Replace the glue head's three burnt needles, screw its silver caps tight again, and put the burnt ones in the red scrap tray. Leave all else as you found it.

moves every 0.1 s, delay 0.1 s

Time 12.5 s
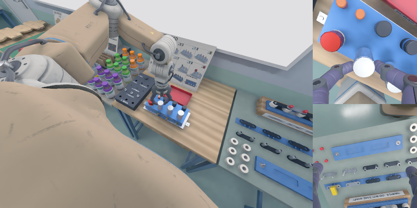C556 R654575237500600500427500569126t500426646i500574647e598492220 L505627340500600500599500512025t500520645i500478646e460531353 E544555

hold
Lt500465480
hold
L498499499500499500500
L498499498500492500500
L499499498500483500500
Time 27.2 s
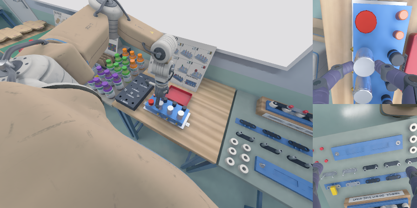C556 R654576237500600500427500569126t500426646i500574647e598492220 L505627340500600500535500594026t500520645i500478646e460533353 E544555

L499494499500461500500
L499494499501458500500e501497500
L499494499501456500500e504491499
L499494499500456500500e503492499
L499494499500459500500
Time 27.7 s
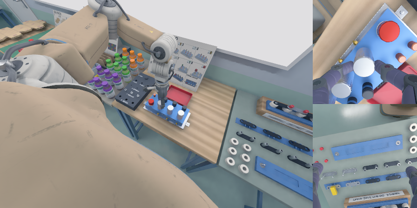C556 R654575237500600500427500569126t500426646i500574647e598491220 L505626340500600500472500596026t500520645i500478646e460533353 E544555

L499494498500462500500
L499494498501468500500
L499494499501474500500
L499494499500485500500
L499494499500495500500
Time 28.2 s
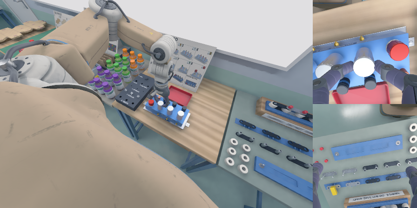C556 R654576237500600500427500569126t500426646i500574647e598492220 L505627339500600500421500562026t500520645i500478646e459534353 E544555

hold
hold
L499494498500490500500
L499494498500480500500e502496499
L499494498501471500500e504491499
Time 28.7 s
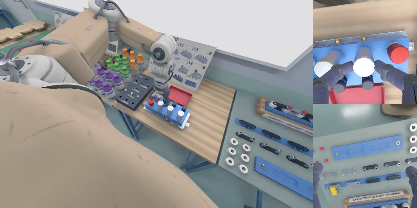C556 R654576237500600500427500569126t500426646i500574647e598492221 L505627339500600500416500554026t500520645i500478646e459535353 E544555

L499494498501466500500e504491499
L499494498500462500500
L500494498500458500500
L499494498500456500500
L500494498500456500500
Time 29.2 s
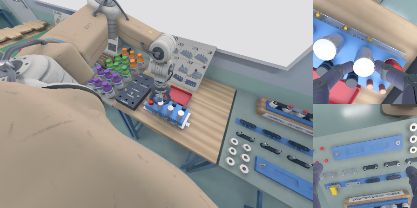C556 R654575237500600500427500569126t500426646i500574647e598492220 L505626339500600500400500497025t500520645i500478646e459533353 E544555

L500494499500459500500
L500494499500462500500e501499500
L500494498500467500500e502497500
L500494498500474500500
L500494499500485500500
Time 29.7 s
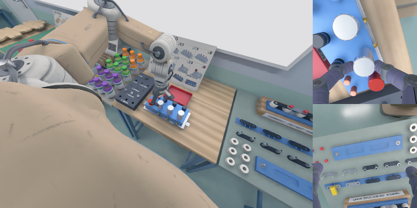C556 R654575237500600500427500569126t500426646i500574647e598492220 L505626339500600500425500433025t500520645i500478646e459534353 E544555

L499494499500495500500
L500494499500499500500
hold
Lt500473487i500540478
L500495498t500490497i500515495
L500496498t500501500i500499500
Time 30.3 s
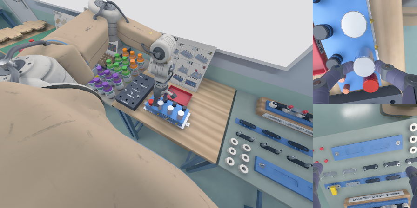C556 R654576237500600500427500569126t500426646i500574647e598492220 L505627339500600500435500424026t500521645i500478646e459535353 E544555

L500497498t500503500i500497500
L500499499500502500500t500504500i500496500
L499500499500509500500
L498500499500518500500
L498499499500525500500t500501500
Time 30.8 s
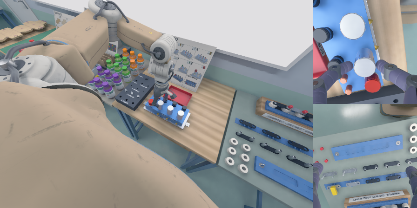C556 R654576237500600500427500569126t500426646i500574647e598492221 L505627339500600500426500432036t500526646i500473647e459535353 E544555

L499499499500529501500t500502500i500499500
L499499499500531501500
L499499499500534500500
L499498499500537500500t500501500e502495500
L499498499500539500500e504493499
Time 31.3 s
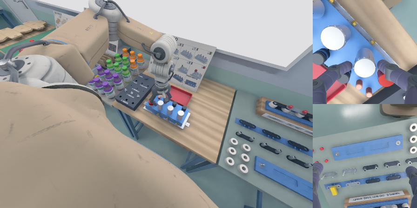C556 R654576237500600500427500569126t500426646i500574647e598492221 L505627339500600500403500477039t500528646i500473647e459535353 E544555

L499498499500541500500
L500498500500543500500
L500499500500545500500
L500499499500547500500
L499498499500549500500e504494499
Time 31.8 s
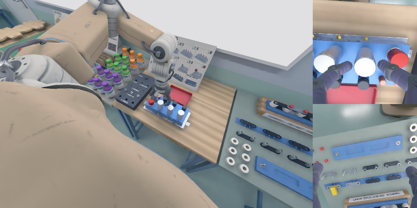C556 R654575237500600500427500569126t500426646i500574647e598491220 L505625339500600500413500550039t500528646i500472647e460531353 E544555

L499498499500551500500e504493499
L499499499500552500500e504494499
L499499499500553500500e504496499
L499499499500553500500e504495499
L500498499500555499500
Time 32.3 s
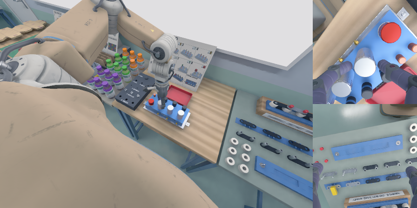C556 R654575237500600500427500569126t500426646i500574647e598492220 L505626340500600500486500599039t500528646i500472647e461529353 E544555

L500498499500554499500
L499499499500554500500
L499499499501554500500
L499498499501555500500e505493498
L499498499500555500500e505492498
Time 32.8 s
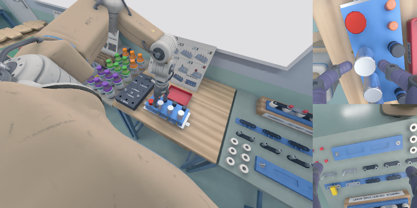C556 R654575237500600500427500569126t500426646i500574647e598492221 L505626340500600500573500568039t500528646i500472647e462527352 E544555

L500498499500554500500e503498499
L499499499500553500500e500503501
L499499499500551500500
L499498500500550500500
L499499500500549500500
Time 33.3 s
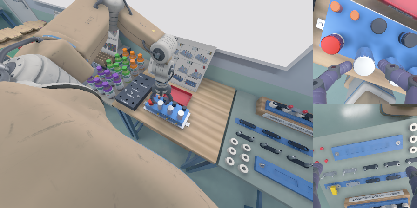C556 R654576237500600500427500569126t500426646i500574647e598492221 L506626340500600500598500482039t500528646i500472647e463526352 E544555

L499499499500546500500e499503501
L499499498500544500500
L499498499500542500500
L499498500500541500500
L499499499500538500500
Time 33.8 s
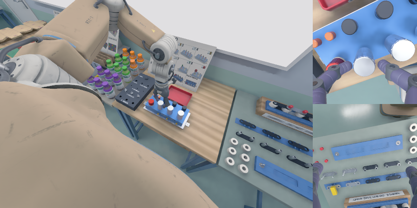C556 R654576237500600500427500569126t500426646i500574647e598492221 L506626340500600500556500417039t500528646i500472647e463526352 E544555

L500499499500536500500
L499499499500533500500
L499499499500530500500
L499499499500527500500
L499498499500524500500
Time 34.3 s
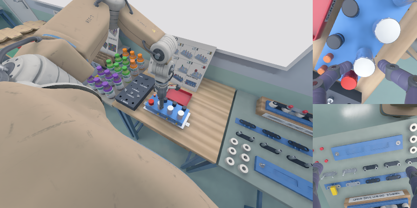C556 R654576237500600500427500569126t500426646i500574647e598492221 L506626339500600500495500400039t500528646i500472647e464524352 E544555

L499498499500514500500
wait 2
L499499499
hold
L499500499
hold
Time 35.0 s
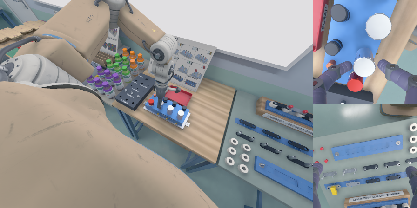C556 R654576237500600500427500569126t500426646i500574647e598492221 L506626339500600500482500402039t500528646i500472647e464524352 E544555

hold
L499499499
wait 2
Lt500495500i500505500
hold
Lt500495500i500505500
Lt500495500i500499500
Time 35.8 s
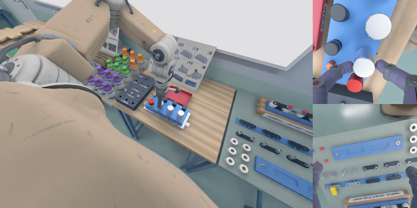C556 R654576237500600500427500569126t500426646i500574647e598492221 L505627339500600500482500402032t500524646i500475647e464524352 E544555

Lt500499500i500502499
Lt500486495i500523492
Lt500473488i500542479
Lt500465480i500551467
hold
L499498498500501499500t500465480i500550467
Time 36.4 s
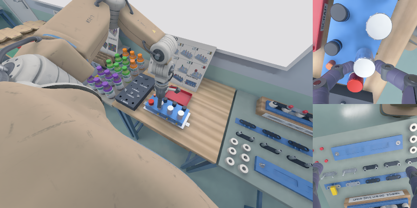C556 R654576237500600500427500569126t500426646i500574647e598492221 L505627339500600500483500402026t500521645i500478646e464524351 E544555

hold
hold
L499497499500491500500
L499497498500481500500e502499499
L499497498500472500500e502499499
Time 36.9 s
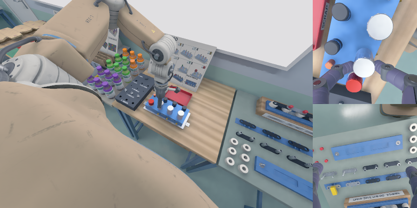C556 R654576237500600500427500569126t500426646i500574647e598492220 L505627339500600501494501400026t500520645i500478646e463524351 E544555

L499497498499468500500e500503500
L499496498499463500500e495511503
L499496498500461500500
L499496498500459500500
L499495498500460500500
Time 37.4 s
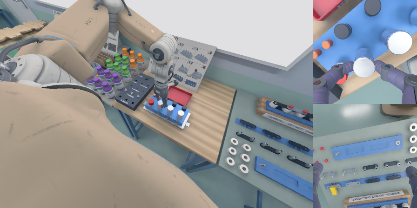C556 R654575237500600500427500569126t500426646i500574647e598492220 L505626339500600500549500413026t500520645i500478646e462527352 E544555

L499495498500461500500
L499495498500464500500
L499495498499469500500
L499495498499475500500
L499495498500486500500
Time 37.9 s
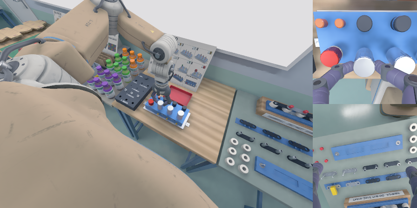C556 R654575237500600500427500569126t500426646i500574647e598491220 L505626339500600500592500461026t500520645i500478646e461529352 E544555

hold
L499495498500499500500
hold
L499495498500498500500
L499495498500491499500
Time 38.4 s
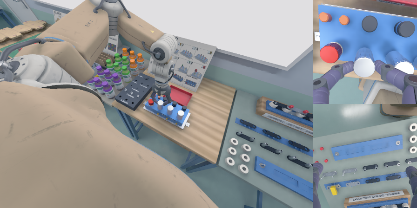C556 R654575237500600500427500569126t500426646i500574647e598491220 L505626339500600500594500466026t500521645i500478646e461530352 E544555

L499495498500483499500
L499495498500474500500
L499495498500468500500
L499495498500463500500e501499500
L499495498500460500500
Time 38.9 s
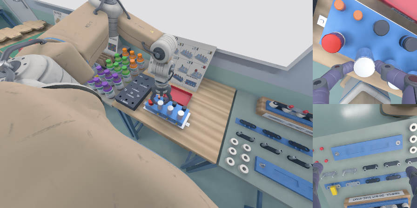C556 R654575237500600500427500569126t500426646i500574647e598492220 L505626339500600500600500505026t500521645i500478646e460531352 E544555

L499495498500459500500
L499495498500458500500
L499495498500461500500
L500495498500464500500
L500495498500469499500
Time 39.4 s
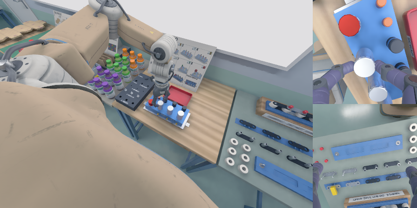C556 R654576237500600500427500569126t500426646i500574647e598492220 L505627339500600500573500568026t500521645i500478646e460533353 E544555

L500494498500476499500
L500494498500485500500
L500495498
hold
hold
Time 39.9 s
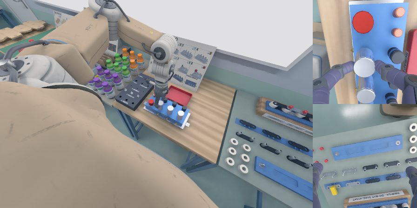C556 R654576237500600500427500569126t500426646i500574647e598492220 L505627339500600500550500586026t500521645i500478646e459534353 E544555

L500495498501491500500
L500495498501480500500e502498500
L500495498500471499500e500496500
L499494499500466499500e501492499
L499494499500461500500e503493499
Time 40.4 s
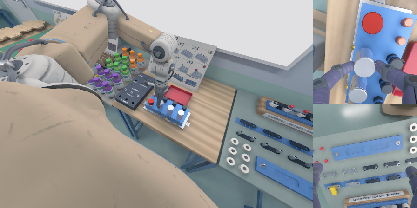C556 R654575237500600500427500569126t500426646i500574647e598492220 L505626339500600500523500597026t500521645i500478646e459533353 E544555

L499495499500458500500e502497499
L499495499500457500500
L499494499501456500500
L499495499501459500500
L500495499500463500500e502497500
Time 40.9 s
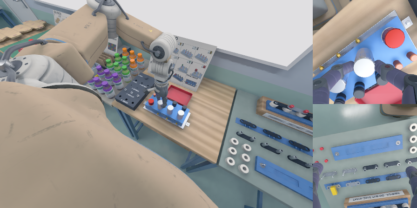C556 R654575237500600500427500569126t500426646i500574647e598491220 L505625339500600500451500587026t500520645i500478646e459532353 E544555

L500495499500468500500e504492499
L500495499500473500500e504493499
L500495499501485500500
L500495499
hold
